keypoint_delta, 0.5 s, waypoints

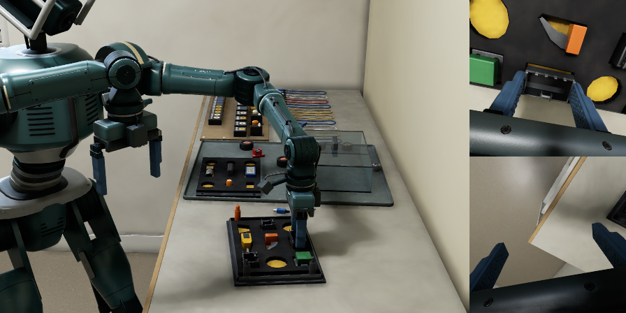R -197 503 1154, 0 100 0, 73 0 68, 110. L 146 733 1359, 0 100 -1, -7 1 100, 57. Base. Camera 772, 0 37 93, 100 0 0

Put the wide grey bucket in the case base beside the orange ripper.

R500500500 L500505500499501515501501485 B500500500
